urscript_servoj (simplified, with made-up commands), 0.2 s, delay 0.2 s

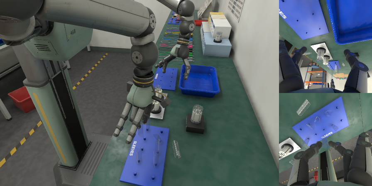R joints 118 43 -126 119 -73 10 -86, 452 -258 146, -3 -9 -99, -39 -91 10, 15, tips 0 -18 145, 23 94 137, 0 15 146, -23 96 135. L joints 96 42 -107 93 -65 23 -59, 530 164 107, -15 -34 -93, 92 -39 0, 105, tips 0 62 145, 23 -102 129, 0 -61 147, -23 -102 129. Torso joints 731. Base. Camera 560 -671 568, -21 79 -58, 97 24 -3
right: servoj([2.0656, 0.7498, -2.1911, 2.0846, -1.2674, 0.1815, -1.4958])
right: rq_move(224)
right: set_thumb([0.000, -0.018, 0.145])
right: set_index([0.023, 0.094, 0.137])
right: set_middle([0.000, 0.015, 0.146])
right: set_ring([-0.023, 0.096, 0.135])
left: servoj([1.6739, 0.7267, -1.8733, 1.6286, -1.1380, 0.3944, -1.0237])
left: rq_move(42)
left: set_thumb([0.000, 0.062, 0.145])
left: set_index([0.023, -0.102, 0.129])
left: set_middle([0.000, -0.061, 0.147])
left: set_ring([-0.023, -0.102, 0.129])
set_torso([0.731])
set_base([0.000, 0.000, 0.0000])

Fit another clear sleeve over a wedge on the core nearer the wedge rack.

right: servoj([2.0727, 0.6709, -2.1479, 2.0766, -1.2553, 0.2434, -1.4369])
right: rq_move(255)
right: set_thumb([0.000, -0.017, 0.144])
right: set_index([0.023, 0.099, 0.132])
right: set_middle([0.000, 0.012, 0.145])
right: set_ring([-0.023, 0.098, 0.133])
left: rq_move(41)
left: set_thumb([0.000, 0.063, 0.145])
set_base([0.000, 0.000, -0.0005])
